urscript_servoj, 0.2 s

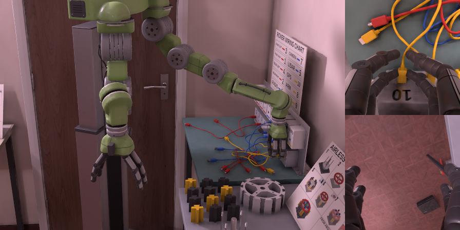R joints 63 4 78 35 108 162 41, 296 -618 264, 0 0 -100, 100 7 0, 126, tips 18 -74 147, 18 74 147, -18 74 147, -18 -74 147. L joints -4 45 17 17 29 -94 -32, 659 157 53, 1 0 -100, -44 90 -1, 7, tips 19 12 146, 18 -12 147, -18 -13 147, -18 13 147. Torso joints 817. Base. Camera 847 -1629 918, -33 87 -37, 93 36 1
servoj([1.0954, 0.0714, 1.3646, 0.6146, 1.8795, 2.8250, 0.7135]) # right
rq_move(0) # right
set_thumb([0.018, -0.074, 0.147]) # right
set_index([0.018, 0.074, 0.147]) # right
set_middle([-0.018, 0.074, 0.147]) # right
set_ring([-0.018, -0.074, 0.147]) # right
servoj([-0.0644, 0.7857, 0.2985, 0.2979, 0.4987, -1.6442, -0.5561]) # left
rq_move(240) # left
set_thumb([0.019, 0.012, 0.146]) # left
set_index([0.018, -0.012, 0.147]) # left
set_middle([-0.018, -0.013, 0.147]) # left
set_ring([-0.018, 0.013, 0.147]) # left
set_torso([0.817])
set_base([0.000, 0.000, 0.0000])

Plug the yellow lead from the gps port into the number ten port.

servoj([-0.0649, 0.7649, 0.3235, 0.3081, 0.4987, -1.6496, -0.5527]) # left
rq_move(241) # left
set_thumb([0.019, 0.011, 0.146]) # left
set_index([0.018, -0.011, 0.146]) # left
set_middle([-0.018, 0.020, 0.127]) # left
set_ring([-0.018, -0.020, 0.128]) # left
set_base([0.000, 0.000, -0.0001])
